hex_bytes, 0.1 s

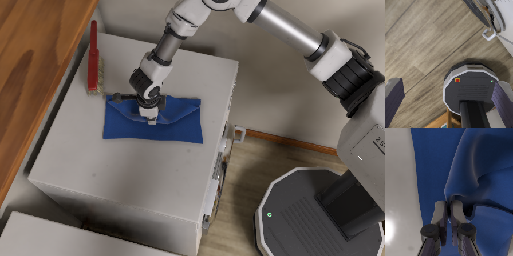R -131 1075 546, -2 100 2, 4 -2 100, 4. L 109 930 -210, 0 100 0, -51 0 86, 96. Camera 1139, 0 90 43, 100 0 0

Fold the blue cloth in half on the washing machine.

7F979F86E7FE816803FFF8007FF800800800800000
